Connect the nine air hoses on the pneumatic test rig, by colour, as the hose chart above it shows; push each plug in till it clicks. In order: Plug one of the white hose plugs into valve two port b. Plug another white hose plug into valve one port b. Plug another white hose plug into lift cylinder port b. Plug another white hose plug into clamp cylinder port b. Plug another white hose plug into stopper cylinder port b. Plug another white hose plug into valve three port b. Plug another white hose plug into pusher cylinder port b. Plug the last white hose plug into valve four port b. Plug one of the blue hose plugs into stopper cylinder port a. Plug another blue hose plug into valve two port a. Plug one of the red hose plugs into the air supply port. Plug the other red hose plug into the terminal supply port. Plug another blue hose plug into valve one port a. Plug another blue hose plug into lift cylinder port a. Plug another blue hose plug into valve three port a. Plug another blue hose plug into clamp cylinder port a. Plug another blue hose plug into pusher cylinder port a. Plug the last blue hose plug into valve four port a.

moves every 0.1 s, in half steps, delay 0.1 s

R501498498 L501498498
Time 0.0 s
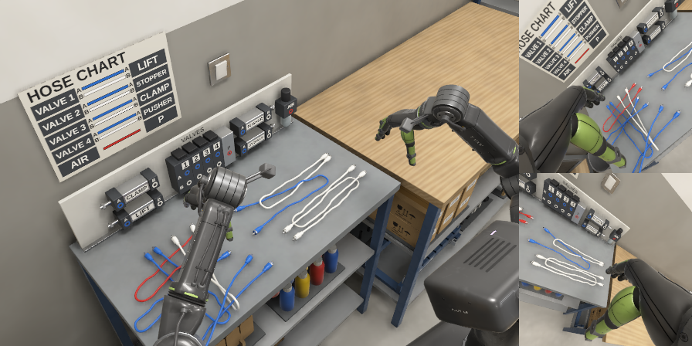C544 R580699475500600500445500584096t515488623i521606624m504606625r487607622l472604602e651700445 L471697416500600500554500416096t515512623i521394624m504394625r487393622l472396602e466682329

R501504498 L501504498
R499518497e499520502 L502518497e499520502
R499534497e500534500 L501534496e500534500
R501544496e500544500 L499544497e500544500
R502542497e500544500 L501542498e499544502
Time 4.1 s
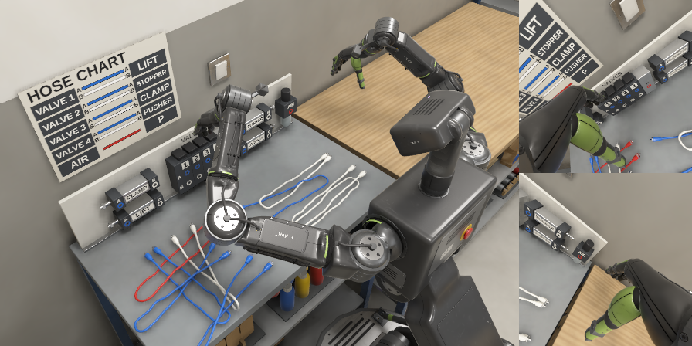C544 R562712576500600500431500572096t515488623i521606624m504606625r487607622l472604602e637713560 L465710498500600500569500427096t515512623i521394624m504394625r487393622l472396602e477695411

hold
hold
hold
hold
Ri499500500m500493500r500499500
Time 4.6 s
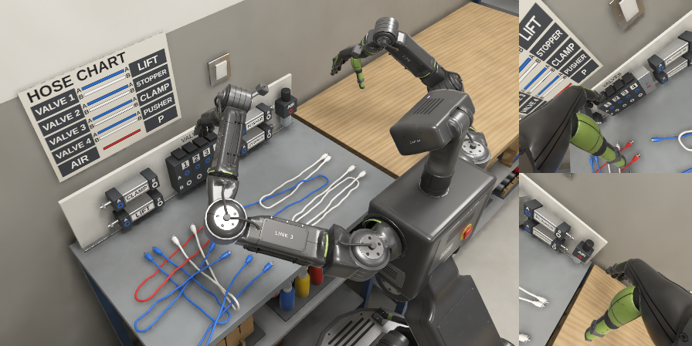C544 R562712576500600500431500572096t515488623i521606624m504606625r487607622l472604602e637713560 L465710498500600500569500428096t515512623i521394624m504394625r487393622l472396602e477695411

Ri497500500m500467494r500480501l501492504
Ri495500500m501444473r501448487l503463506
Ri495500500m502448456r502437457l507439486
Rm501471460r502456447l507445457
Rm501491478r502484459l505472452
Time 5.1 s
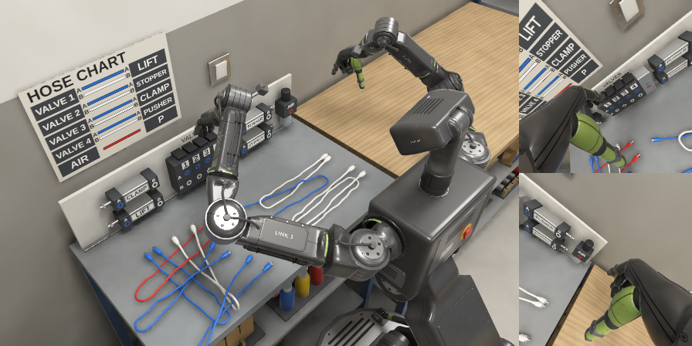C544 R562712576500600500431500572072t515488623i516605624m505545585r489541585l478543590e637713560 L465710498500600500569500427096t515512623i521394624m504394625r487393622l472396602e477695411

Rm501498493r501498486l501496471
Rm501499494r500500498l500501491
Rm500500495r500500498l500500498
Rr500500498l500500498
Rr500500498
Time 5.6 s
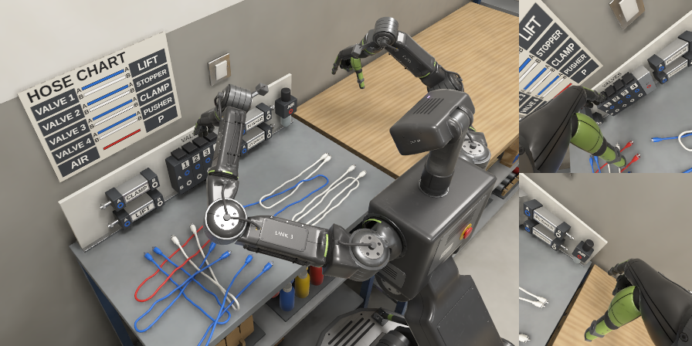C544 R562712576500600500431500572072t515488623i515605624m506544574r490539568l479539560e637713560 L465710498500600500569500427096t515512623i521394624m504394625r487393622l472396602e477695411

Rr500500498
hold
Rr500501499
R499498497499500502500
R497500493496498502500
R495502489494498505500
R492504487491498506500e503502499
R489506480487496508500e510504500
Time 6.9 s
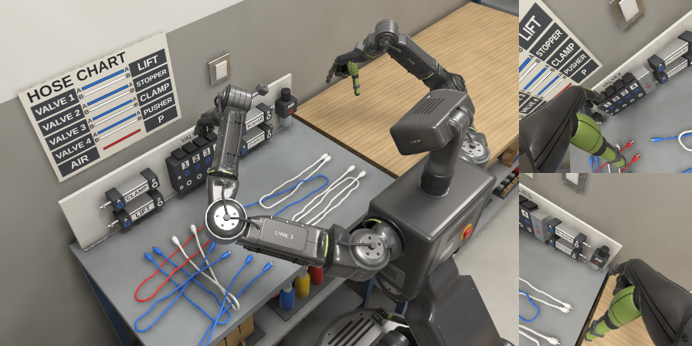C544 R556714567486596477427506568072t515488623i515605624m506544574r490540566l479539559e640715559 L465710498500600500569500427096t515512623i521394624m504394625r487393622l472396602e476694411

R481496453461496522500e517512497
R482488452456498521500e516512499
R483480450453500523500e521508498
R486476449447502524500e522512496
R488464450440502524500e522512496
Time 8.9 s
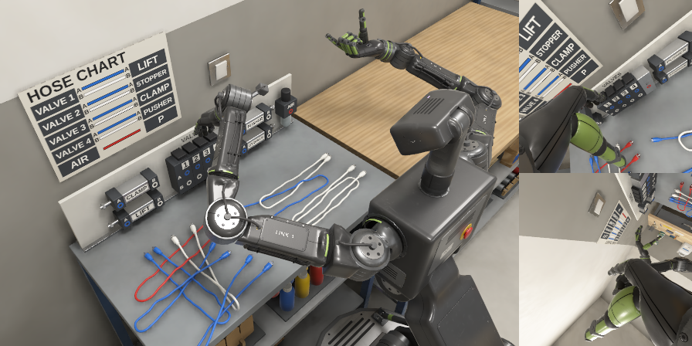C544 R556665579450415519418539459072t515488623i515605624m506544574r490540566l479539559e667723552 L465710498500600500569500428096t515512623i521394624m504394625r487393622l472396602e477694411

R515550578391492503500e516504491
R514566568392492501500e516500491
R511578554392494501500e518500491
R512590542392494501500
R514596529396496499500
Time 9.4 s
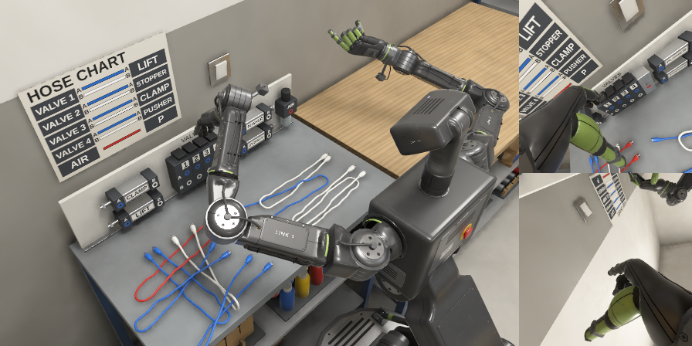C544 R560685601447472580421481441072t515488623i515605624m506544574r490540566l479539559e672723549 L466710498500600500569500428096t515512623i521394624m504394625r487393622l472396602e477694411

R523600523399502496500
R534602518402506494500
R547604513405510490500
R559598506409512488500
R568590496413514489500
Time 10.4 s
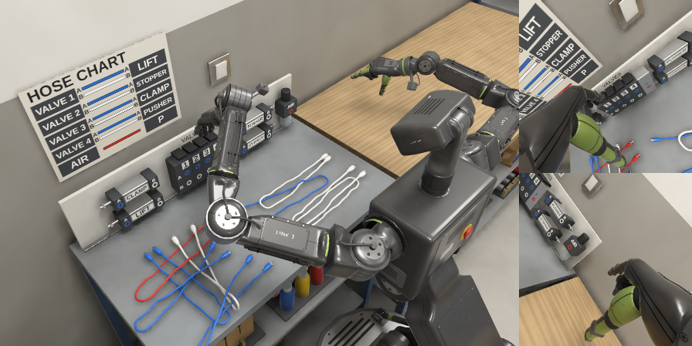C544 R588738599465591521413460529072t515488623i515605624m506544574r490540566l479539559e686716538 L466710498500600500569500427096t515512623i521394624m504394625r487393622l472396602e477694411

R551516447440506495500
R545506448445504499500
R538496451450502499500
R534490453456502501500
R529486457461500500500
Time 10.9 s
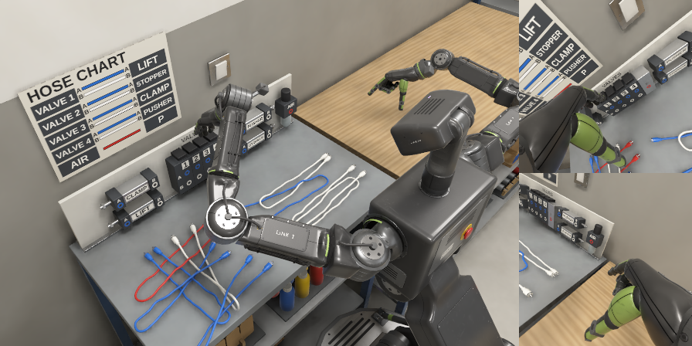C544 R601741584467590473414483549072t515488623i515605624m506544574r490540566l479539559e691712533 L466710498500600500569500427096t515512623i521394624m504394625r487393622l472396602e477694411

R527486460466500501500
R524484465470500501500
R519484472474500502500
R514484476479498502500
R511488481484498501500
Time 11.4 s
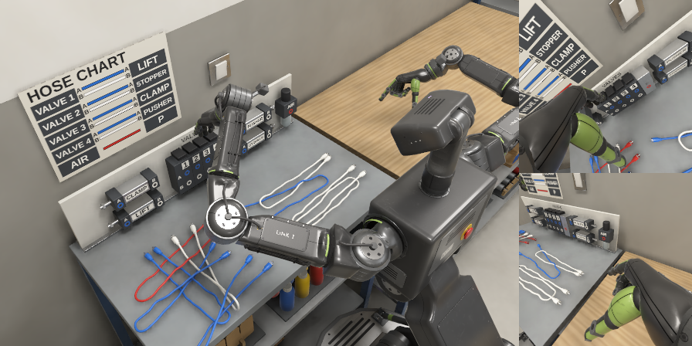C544 R607737574465578448415497552072t515488623i515605624m506544574r490540566l479539559e693710530 L466710498500600500569500427096t515512623i521394624m504394625r487393622l472396602e477694411

R510490485490500500500
R505492489494500501500
hold
hold
hold
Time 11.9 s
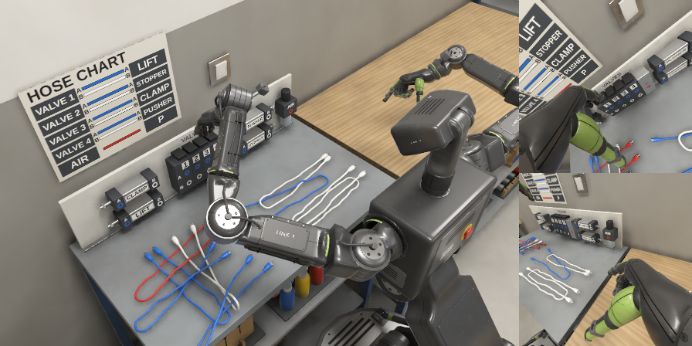C544 R609735571465574443415500552072t515488623i515605624m506544574r490540566l479539559e694709530 L466710498500600500569500428096t515512623i521394624m504394625r487393622l472396602e477694411

hold
hold
R501494496
R502494494
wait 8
Li499500500m500504500
Li498500500m500524497r500516501l500505502
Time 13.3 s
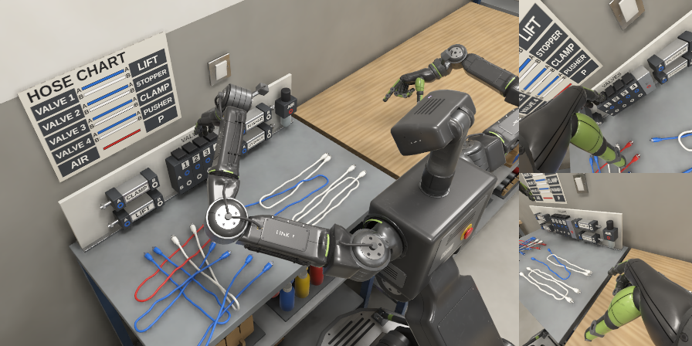C544 R609735571465574443415500552072t515488623i515605624m506544574r490540566l479539559e694709529 L466710498500600500569500427096t515512623i521394624m504394625r487393622l472396602e477694411

Li496500500m501551480r500543492l502529507
Li495500500m502556456r502563465l506558492
Lm502536456r503549448l507559464
Lm501513472r502524457l505535455
Lm501503491r501504479l502509465
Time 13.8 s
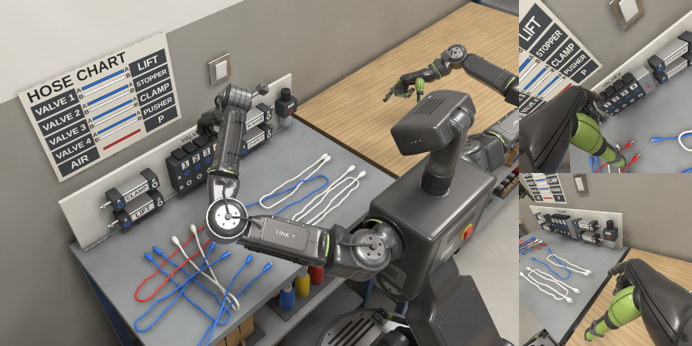C544 R609735571465574443415500552072t515488623i515605624m506544574r490540566l479539559e694709529 L466710498500600500569500428072t515512623i516396624m506455582r490459581l479460584e477694411

Lm500501495l500499486
Lr500500498
Lr500500498l500500498
Lr500500498
Lr500500498l500500499
hold
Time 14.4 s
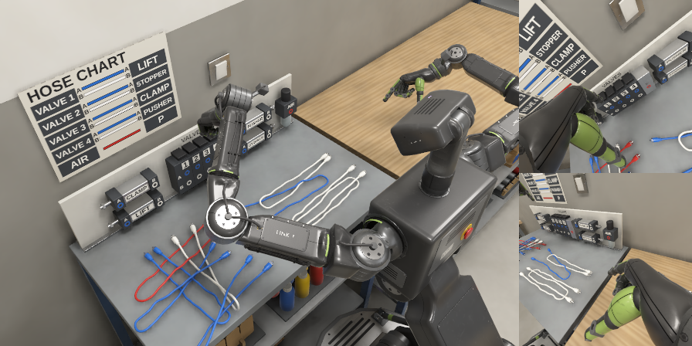C544 R609735571465574443415500552072t515488623i515605624m506544574r490540566l479539559e694709529 L466710498500600500569500427071t515512623i515396624m506457575r490461568l479461560e477694411

L504504505
L515518525r500499499e499514526
L531538550502498501500e499528548
L550558576504498501500e502536567
L571576595507498497500e509546582
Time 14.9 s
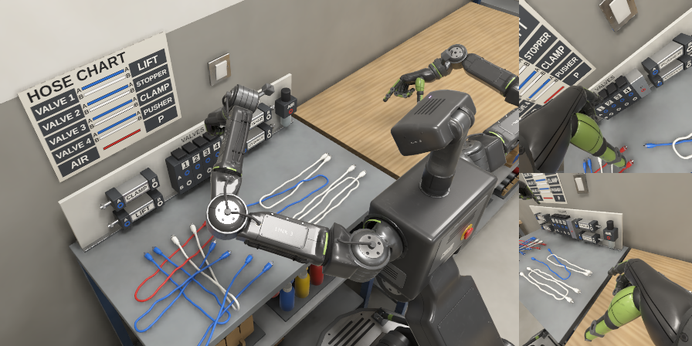C544 R609735571465574443415500552072t515488623i515605624m506544574r490540566l479539559e694709529 L472718509500600501570501428071t515512623i515396624m506457575r490460566l479461560e477699421

R499498497 L595588606512500493500e517562592
L620594609517502490500e526578596
L638592602520502485500e537588598
L651586591521500480500e550592593
L650570571523500477500e556592577
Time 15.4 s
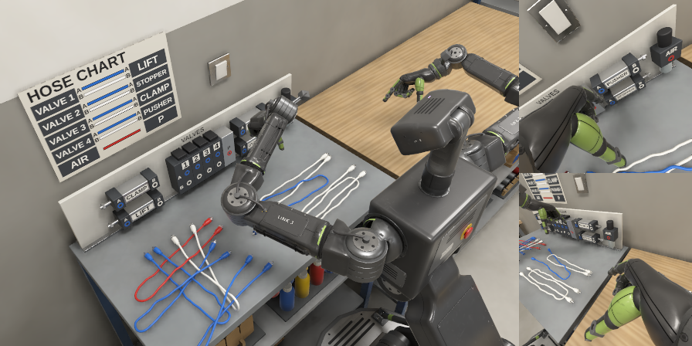C544 R609735571465574443415500552072t515488623i515605624m506544574r490540566l479539559e694709529 L506743539512598515570503428071t515512623i515396624m506457575r490460566l479461560e485720447

L642554554523500474500e557586561
L623538540520500475500e553570546
L594524526515498479500e547554534
L561512513510498485500e533534523
L528504505e516516511
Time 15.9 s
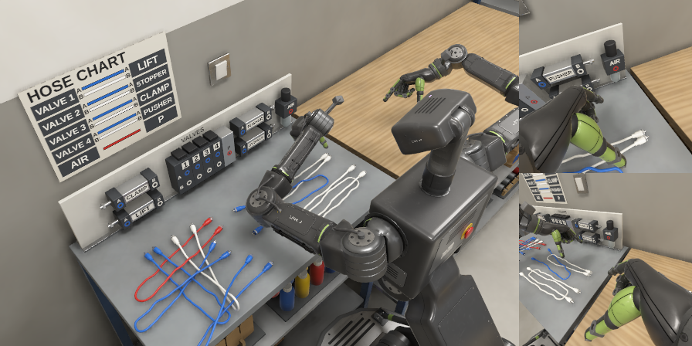C544 R609735571465574443415500552072t515488623i515605624m506544574r490540566l479539559e694709529 L536753551530590531571500429071t515512623i515396624m506457575r490460566l479461560e498737459

hold
hold
L498496496
hold
hold
L499494494
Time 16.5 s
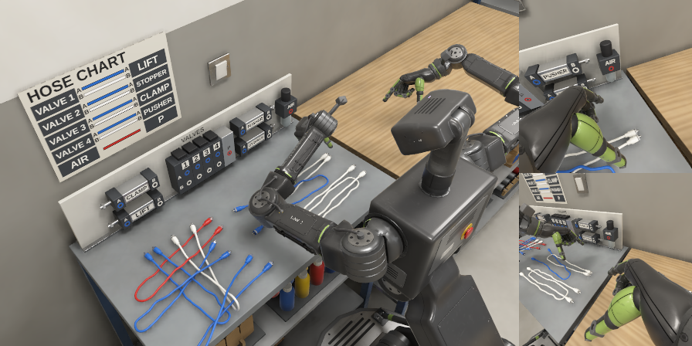C544 R609735571465574443415500552072t515488623i515605624m506544574r490540566l479539559e694709529 L537753551531590531571500429071t515512623i515396624m506457575r490460566l479461560e498738459

hold
hold
hold
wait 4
L503508499
L506520502t500495501i500505501
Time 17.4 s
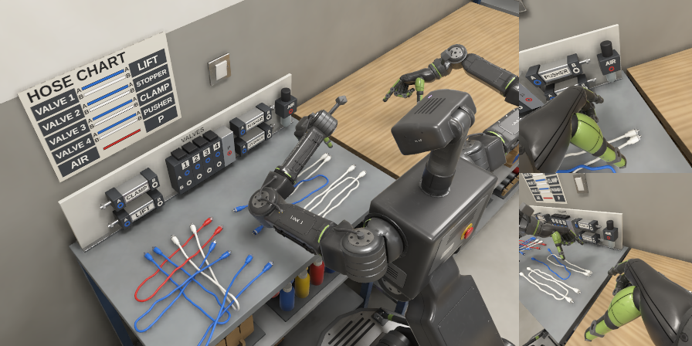C544 R609735571465574443415500552072t515488623i515605624m506544574r490540566l479539559e694709529 L537753551531590531571500429071t515512623i515396624m506457575r490460566l479461560e498738459

L512546508t500488501i500512501
L517570514t500487501i500512500
L519580515t500488498i500507499
L517574514t500489493i500508489
L512552508501500498500t500487485i500512482e514522500
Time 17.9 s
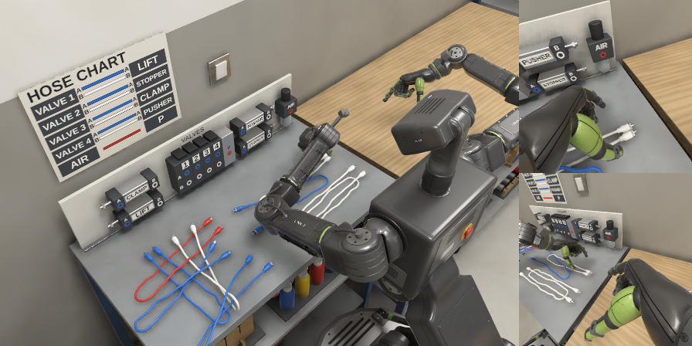C544 R609735571465574443415500552072t515488623i515605624m506544574r490540566l479539559e694709529 L541771555531590531571500429046t515495622i515412624m506457575r490460566l479461560e503747459

L508530503t501489485i501511484
L503512499t501489489i501509491
Lt501490495i501510498
Li501506500
Lt500497499i500505500
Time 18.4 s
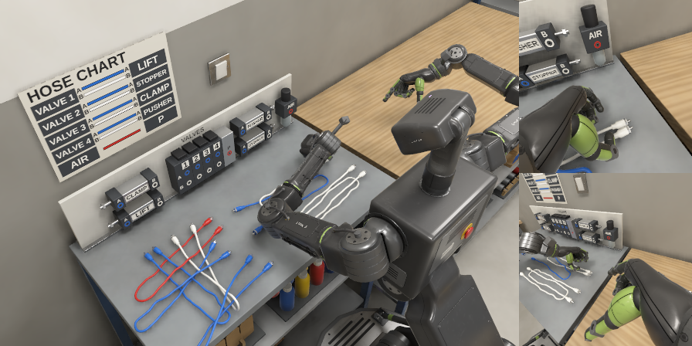C544 R609735571465574443415500552072t515488623i515605624m506544574r490540566l479539559e694709529 L542775556532590531571499429020t517478607i517430608m506457575r490460566l479461560e504749459

Li500503500
hold
Lt500497500
Lt500500499i500502499
Lt501497499i501504498m500500498r500500498l500500498
Lt500499500i500502500m500500499r500500499l500500499
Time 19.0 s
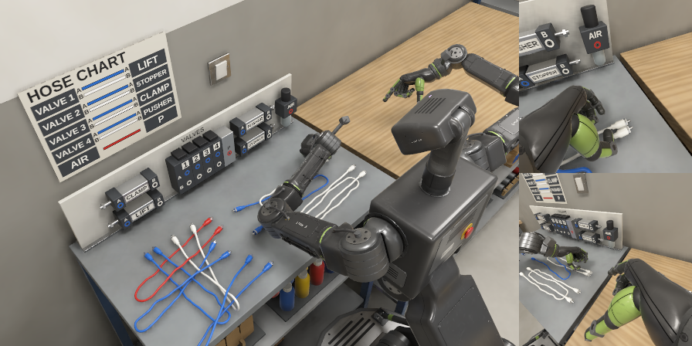C544 R609735571465574443415500552072t515488623i515605624m506544574r490540566l479539559e694709529 L542775556532590531571499429016t517476606i517434607m506457574r490460566l478461560e504749459

Lt500497500i500503499m500500498r500500498l501500499
Lt500499501i499498501m500500501r500500501l501500501
hold
Ll500500501
Li500499500
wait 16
L509498497498500499500t499511502i498488501
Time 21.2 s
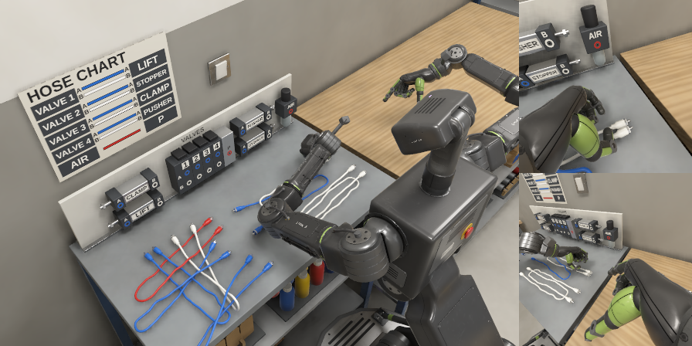C544 R609735571465574443415500552072t515488623i515605624m506544574r490540566l479539559e694709529 L542775556532590531571499429014t517473607i517433608m506457574r490460566l479461560e504749459

L523498499496498495500t498515510i497480515
L543498501491494492500t499522516i498469517e527490528
L559498502488492489500t498529513i500472511e530472538
L565498504489490488500t500523507e529456542
L564500502487490487500t501515501e529454539
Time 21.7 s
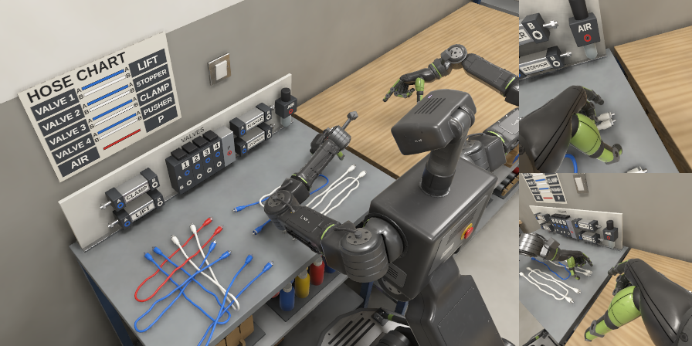C544 R609735571465574443415500552072t515488623i515605624m506544574r490540566l479539559e694709529 L555775557538589526574488434066t515507624i515396624m506457574r490460566l479461560e510744466

L552506499491492489500t500505500e526466530
L536510498493494493500e520474521
L515514493t499501500e506484509
L496516488498500499500e492494497
L486508485e484494491
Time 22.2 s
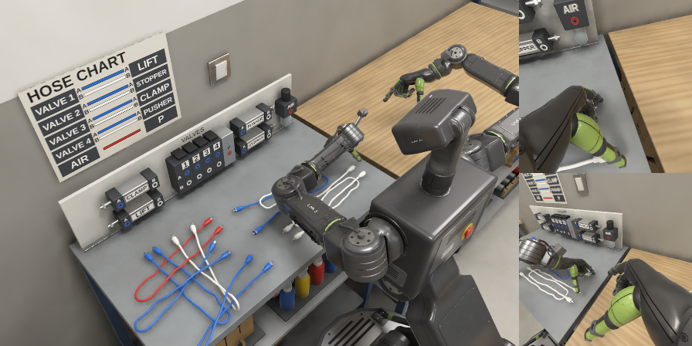C544 R609735571465574443415500552072t515488623i515605624m506544574r490540566l479539559e694709529 L563779556542588522576480438072t515513623i515395623m506457574r490460566l479461560e512738470

L479500488e481486492
L472498495e482478495
L467498502e485484494
L461496507e487492494
L456494508e487492494
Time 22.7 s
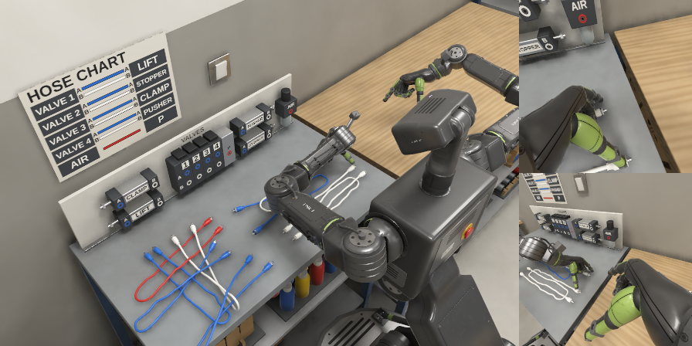C544 R609735571465574443415500552072t515488623i515605624m506544574r490540566l479539559e694709529 L555779556542588522576480438072t515513623i516395623m506457574r490460566l479461560e507734468

L456488511
L463480511t500493501i499510502
L469474510503500502500t500486502i499519497
L470472508505500506500t500485501i500517496
L464482510509500511500i500514488
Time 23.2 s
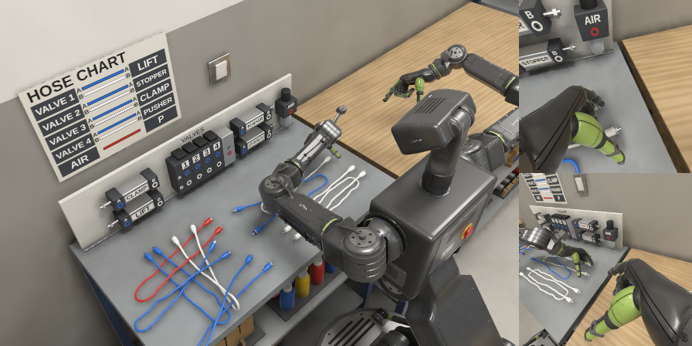C544 R609735571465574443415500552072t515488623i515605624m506544574r490540566l479539559e694709529 L545775559540588524576482438052t515502624i515412622m506457574r490460566l479461560e504731466

L455494513513500513500t500495500i501511485
L452502513513500513500i501511489
L453502512513500513500t500501497i502510494
L464500510509500511500t500496494i501509499
L477500506507498507500t501489486i501505500
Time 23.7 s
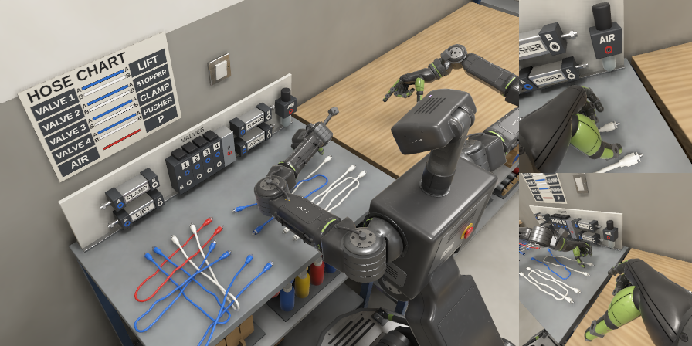C544 R609735571465574443415500552072t515488623i515605624m506544574r490540566l479539559e694709529 L532775564529590533577498436037t515495623i517429608m506457574r490460566l479461560e501732463

Lt500488484i500504500
L498498499502500501500t500490487
Lt501492494i500501500
Lt501491498
Lt500498499i500503499
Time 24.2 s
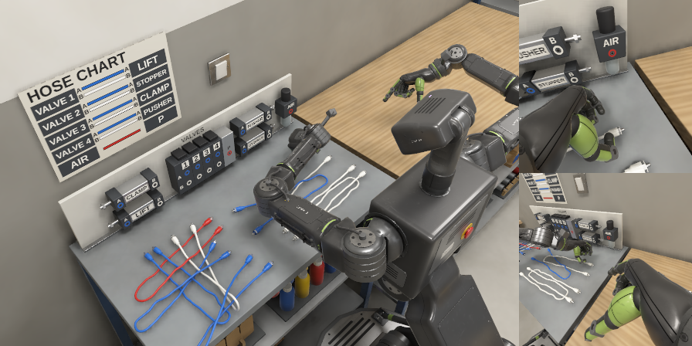C544 R609735571465574443415500552072t515488623i515605624m506544574r490540566l479539559e694709529 L531775564528590534577500437019t517478607i517432608m506457574r490460566l479461560e501732463

Lt500496498i501508497m500500498r500500497l500499498
Lt500499500i500501500m500500501r500500499l500499500
Lt501495499i501503499m500500499r500500499l500500499
Lt501498501i499495502m500500501r500500502l500500501
hold
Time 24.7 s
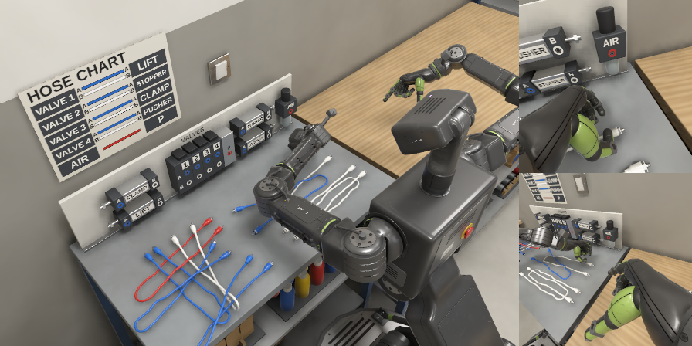C544 R609735571465574443415500552072t515488623i515605624m506544574r490540566l479539559e694709529 L531775564528590534577500437012t517473606i518436607m506457573r490460565l478461559e501732463

Li499496501r500500501
Li500499500
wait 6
L498492492
L495488487500502500500e492490497
L491490477e484488489
